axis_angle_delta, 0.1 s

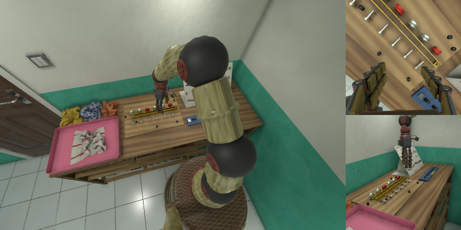R 572 107 181, 0 0 -100, 74 -68 0, 77. Base. Camera 44 176 931, 50 -13 -85, -25 -97 0

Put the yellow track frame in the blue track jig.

position: 1.4 1.8 -1.5; rotation: 0.05 -0.01 1.00 8.0; gripper: 6.5
base: 0.0 0.0 0.0
